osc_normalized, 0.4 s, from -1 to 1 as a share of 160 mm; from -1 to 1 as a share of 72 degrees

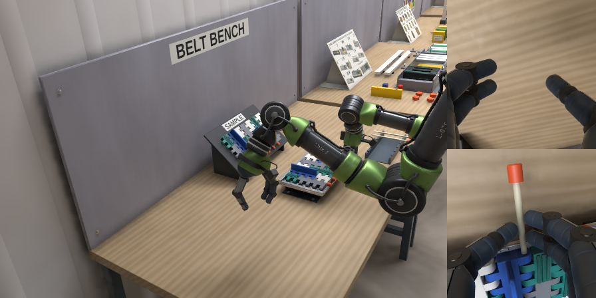R 449 -173 880, 0 25 -97, 1 97 25, 6, tips 0 -12 145, 12 11 147, -12 11 146. L 528 338 1021, 0 0 -100, 43 90 0, 50, tips 0 34 146, 12 -33 147, -12 -33 147. Base. Camera 36 1111 1641, 54 -71 -45, -82 -57 -8

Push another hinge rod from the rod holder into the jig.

[-0.312, 0.008, -0.001, 0.000, 0.000, 0.000, 0.68, 0.000, -0.034, -0.001, 0.000, 0.034, -0.001, 0.000, 0.034, 0.000, 0.000, 0.000, 0.000, 0.000, 0.000, 0.000, 0.21, 0.000, 0.000, 0.000, 0.000, 0.000, 0.000, 0.000, 0.000, 0.000, 0.000, 0.000, 0.000]
